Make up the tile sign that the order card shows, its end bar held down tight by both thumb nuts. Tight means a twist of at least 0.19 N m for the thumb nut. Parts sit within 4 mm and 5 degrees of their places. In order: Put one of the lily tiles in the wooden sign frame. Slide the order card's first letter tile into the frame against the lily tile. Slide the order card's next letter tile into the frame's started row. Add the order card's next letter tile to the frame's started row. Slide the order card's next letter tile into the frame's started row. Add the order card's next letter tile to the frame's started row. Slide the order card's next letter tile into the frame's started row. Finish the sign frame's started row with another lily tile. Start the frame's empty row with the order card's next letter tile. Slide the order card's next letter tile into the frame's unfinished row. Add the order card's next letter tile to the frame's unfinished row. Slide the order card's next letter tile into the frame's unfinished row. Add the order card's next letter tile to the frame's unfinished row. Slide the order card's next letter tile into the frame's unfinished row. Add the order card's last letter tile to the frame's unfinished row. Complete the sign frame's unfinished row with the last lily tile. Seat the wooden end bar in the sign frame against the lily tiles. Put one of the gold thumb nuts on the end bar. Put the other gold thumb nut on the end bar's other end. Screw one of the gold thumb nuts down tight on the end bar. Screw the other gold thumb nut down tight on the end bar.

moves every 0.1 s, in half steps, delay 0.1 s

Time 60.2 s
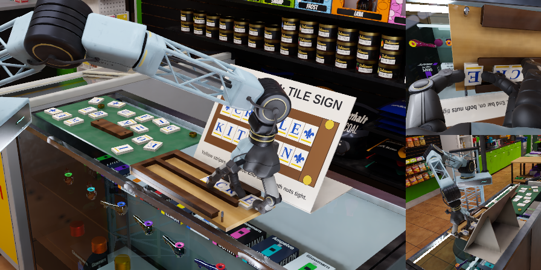C523 R530663536489599513436483575032t500471658i530608669m500527661r470609669e431553508

R474498533t500498500m500502500
R465498545t500495500i500501499m500506500r500501500
R458500552t500494501i500509494m500505499r500508494
R459500546t500495501i500512492r500511492
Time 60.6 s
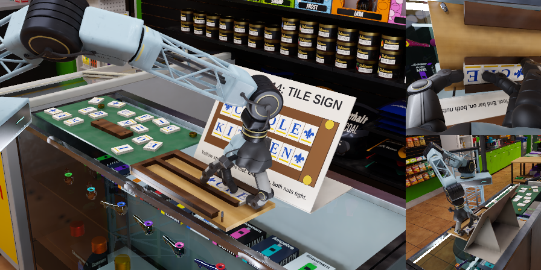C523 R525663542489599513436483575038t500468658i530607670m500529661r470609669e429549509

R468500535t500496500i500513491r500510492
R482500520t500498500i500509493r500510491e492496495
Ri500506495r500505496e497504494
Rr500505496
